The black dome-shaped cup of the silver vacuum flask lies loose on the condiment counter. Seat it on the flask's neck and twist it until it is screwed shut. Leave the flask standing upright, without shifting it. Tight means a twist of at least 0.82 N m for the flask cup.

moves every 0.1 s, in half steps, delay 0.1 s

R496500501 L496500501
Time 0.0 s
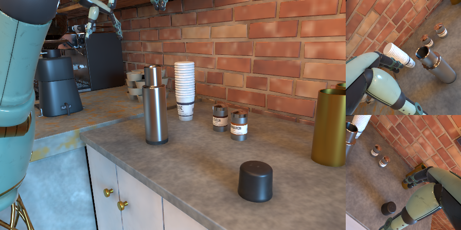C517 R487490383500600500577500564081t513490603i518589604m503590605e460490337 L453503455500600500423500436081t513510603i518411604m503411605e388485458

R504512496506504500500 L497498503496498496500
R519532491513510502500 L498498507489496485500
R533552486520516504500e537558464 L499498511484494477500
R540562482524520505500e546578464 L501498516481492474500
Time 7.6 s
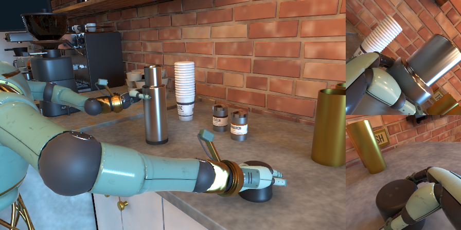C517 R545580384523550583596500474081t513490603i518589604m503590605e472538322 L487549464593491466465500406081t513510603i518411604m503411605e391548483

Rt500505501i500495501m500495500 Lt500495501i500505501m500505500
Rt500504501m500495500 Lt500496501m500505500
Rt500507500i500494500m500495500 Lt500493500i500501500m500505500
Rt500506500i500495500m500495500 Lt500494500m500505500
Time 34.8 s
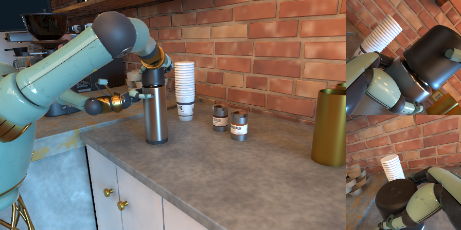C517 R486530465457551575587500549067t513501605i518581606m503580605e476500366 L487549465593491465465500406065t513497604i518418605m503421606e391548483

R493502495501528501500e501502507
R496500496501528501500
R496500498500528500500
R493500498501530499500
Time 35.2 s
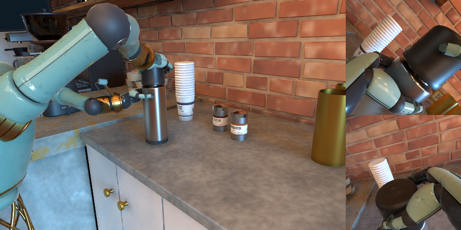C517 R485530465474551582595500530067t513502605i518581606m504580605e476500367 L487549464593491465465500406065t513497604i518418605m503421606e391548483

R493500498501536499500
R493500498501542499500
R493500498500536500500
R494500497500524500500
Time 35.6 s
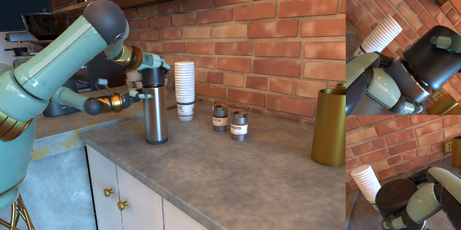C517 R485530465497550587600500503067t513502605i518581606m504580605e472497373 L487549464593491465465500406065t513497604i518418605m503421606e391548483

R497500497500512500500
hold
hold
R499500496500502497500
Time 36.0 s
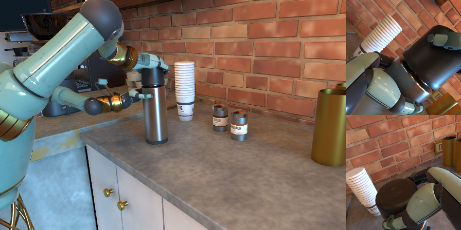C517 R485530465501550587600501499067t512502605i518581606m504581605e471496375 L487549464593491465465500406065t513497604i518418605m503421606e391548483

hold
R497500497501508499500
R496500498500516500500
R496500498499524499500
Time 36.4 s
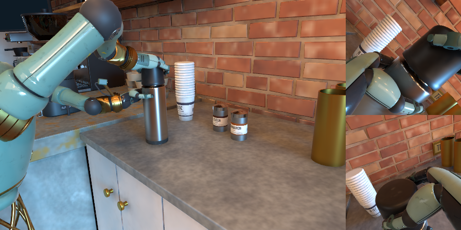C517 R485530465505550586600501494067t512502605i518581606m504581605e470496376 L487549464593491465464500407065t513497604i518418606m503421606e391548483

R496500498500528497500
R496500498501528499500
R496500498501526499500
R497500497500520497500t505535496i498482502m499487500
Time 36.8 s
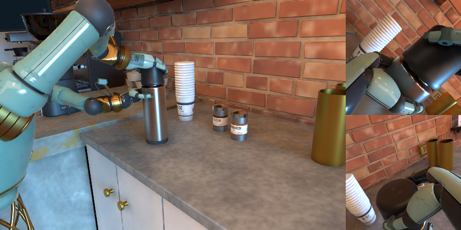C517 R485530465520550584597501477066t510501604i519581606m504580605e466495383 L487549464593491464464500407065t513497604i518419606m503422606e391548483

hold
hold
hold
R500502497499506499500
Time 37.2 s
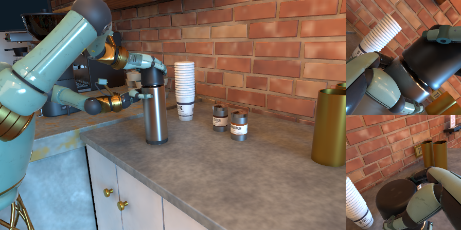C517 R485530465522550584597500474067t511501604i518581606m504580606e465494384 L487549464593491463463500407064t513497604i518418606m503422606e391548483

R499500499499512499500t506535496
R497500497500518500500
R496500498501522499500
R496500498500520497500
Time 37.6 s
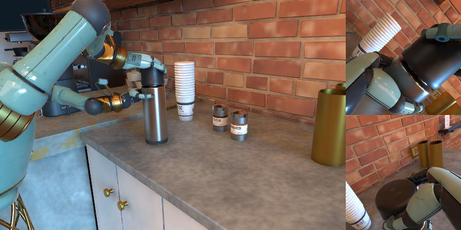C517 R485530465529550582594501466067t512500604i518581606m503579606e463494387 L487549464593491464463500407063t513496604i518418606m503423606e391548483

R499500499500514497500
Lt502467495i499518501m501511498
hold
Rt506536496i499483501
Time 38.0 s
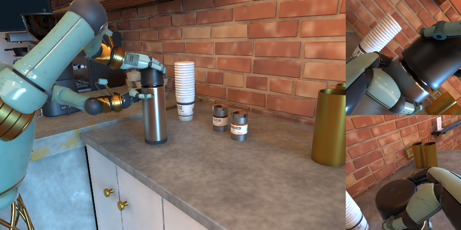C517 R485530465532550581593500463067t512500604i518580606m503579606e462494388 L487549464593491464463500407062t513496604i518420605m503423606e391548483

R500500497499510499500
R499500499499536499500
R496500501499562499500
R491500502500574497500
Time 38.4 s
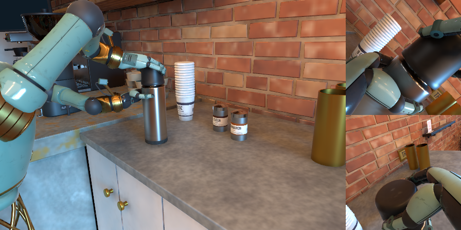C517 R485530465549550571582500443067t511500604i518580606m503579606e456496396 L487549464593491463463500407063t513496604i518420605m504423606e391548483

R492500500501554499500t508537496m499489499
hold
R503502489499510499500
hold
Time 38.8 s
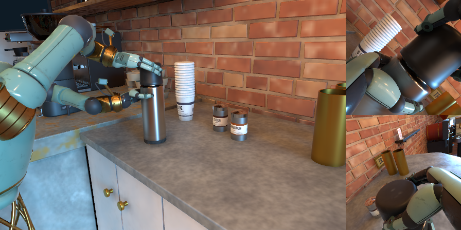C517 R484530466563550559569501427067t511500604i518579606m503579606e449501404 L487549465592491463463500407061t513495604i518419605m504425606e391548483

hold
R503500494500496497500 Lt501472497i499516502m500507499
R503500494500486497500 L494500500t500488500i500507501m500503499
R505500493499478499500 Lt500501500i500499500m500499500
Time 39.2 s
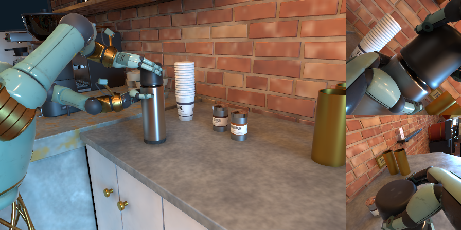C517 R484530466559550563573500432067t513500604i518579606m503579606e451499401 L487549465593491463463500407062t513496604i517418605m504425606e391548483

R505500493500470500500 Lt500502500i500499500m500498500
R505498493500466500500 L493500498t500502500i500498500m500497500
R502498496500464500500 L492500500t500502500i500497500m500496500
R502500496500462500500 L490500501t500510500i500496500m500490500
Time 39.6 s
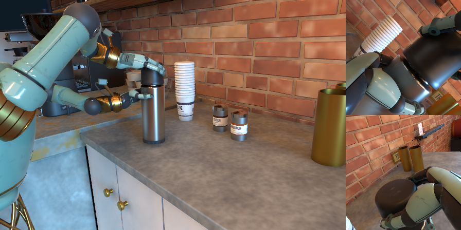C517 R485530466542550576587499452066t516501605i517581606m502580606e458495393 L486549465593491465465500406070t513500604i518415605m504421606e391548483

R502500496500462500500t502535495 L489500499t500514498i500496499m500488499
R500500494501466501500 L484500501t500510498m500492499
R500500494501470501500 L477502505t500503499
R502500496500482500500 L467502508
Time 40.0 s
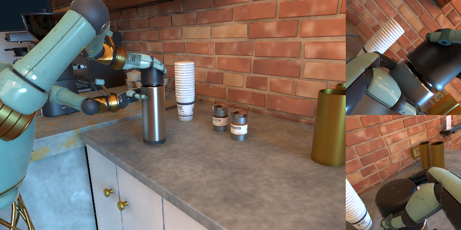C517 R485530465521550584597499476066t515502605i517582606m502580606e465494384 L483549466594491466465500406081t513512603i518414605m504410605e388548484

Rt501527498i500487502m501490500 L457502512
Rt500509500i500495501m500497500 L442500520i500497499
Rt500499500i500501500m500501500 L432494524
R496500498t500498500i500502500m500502500 L437484523
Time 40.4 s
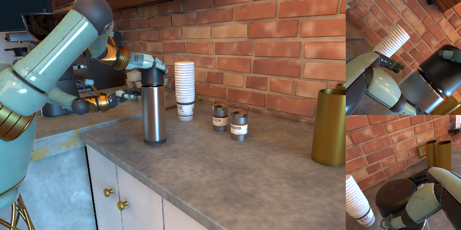C517 R485530466519550584598499478069t514500604i517583606m503581606e465494383 L471549470594492466466500406081t513511603i518413605m504410605e376546487

Rt500498500i500503500m500503500 L448478517
Rt500497500i500503499m500504500 L460476512
Rt500491499i500502499m500507500 L469478507
Rt499491498i500503499 L483486502
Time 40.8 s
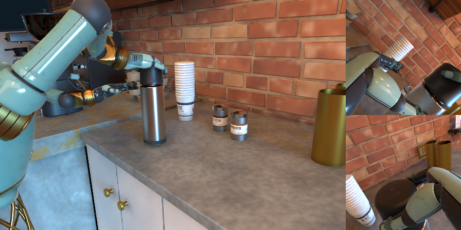C517 R484530466519550584598499478079t514494604i517586605m503586606e465494383 L461544474594492466465500406081t513511603i518412605m504410605e365542488

Rt499492497m501504499
Rt499498500
hold
Rt500502501 L499500496
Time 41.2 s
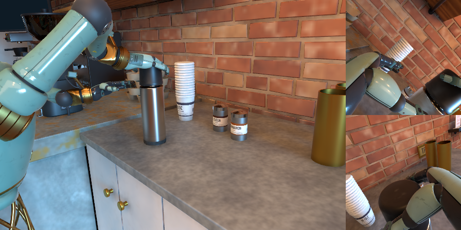C517 R485530466519550584598499478081t513488602i517590604m503590605e465494383 L461544474593491465465500406081t513511603i518412605m504410605e364542488

hold
R500498494
R502498490i500499500 L498498491
hold
R500500494
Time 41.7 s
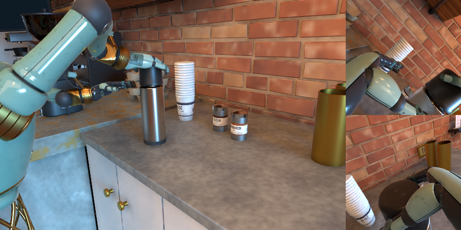C517 R485530465519550584598499478081t513489603i517589604m503590605e466494382 L461544474593491466465500406081t513511603i518412605m504410605e364542488

hold
L500500497
R499498493
R495490480
R490480463
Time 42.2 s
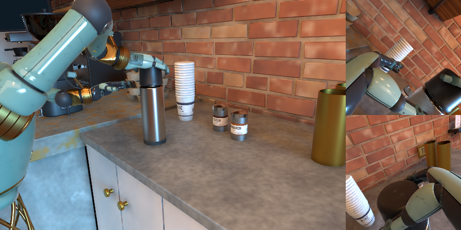C517 R485530464519550584598499478081t513489603i517589604m503590605e466493380 L461544474593491466465500406081t513511603i518412605m504410605e364542488

R487466439
R488456419500498500500e509486424
R501458409500492500500
R518464410499486501500
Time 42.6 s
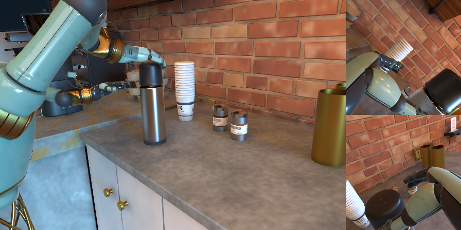C517 R483522451518550585598499480081t513489603i517589604m503590605e467490363 L461544474593491465465500406081t513511603i518412605m504410605e364542488

R529474419499486501500
R532480431500488500500
R527484443500490500500
R519488456500492500500
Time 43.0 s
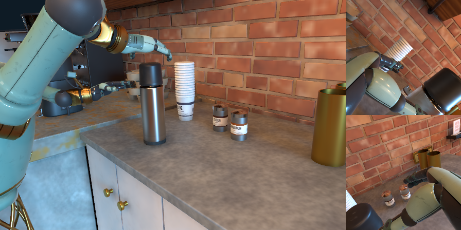C517 R489516434509550586599500490081t513489603i517589604m503590605e471497343 L461544473593491465465500406081t513511603i518412605m504410605e364542488

R508492476
hold
R497500500
R497500500
